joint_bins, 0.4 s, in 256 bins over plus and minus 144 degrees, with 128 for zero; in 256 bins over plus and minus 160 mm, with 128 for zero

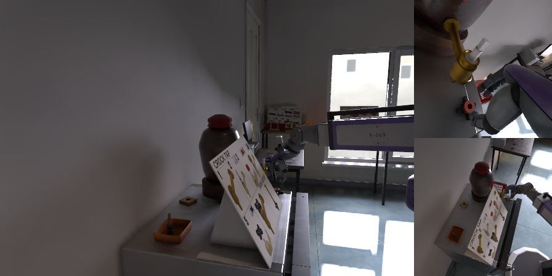R joints 53 83 31 -4 -45 6, 432 -490 945, 0 -1 -100, 55 -84 1, 37, tips 15 20 122, 24 72 123, 6 72 123, -9 31 78, -18 32 71. Torso joints 711. Base. Camera 594 729 1324, 10 -98 -16, -99 -10 -2

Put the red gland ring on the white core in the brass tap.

128 127 131 127 129 129 90 128 130 128 128 128 128 128 128 128 128 128 128 128 128 128 128 128 128 128
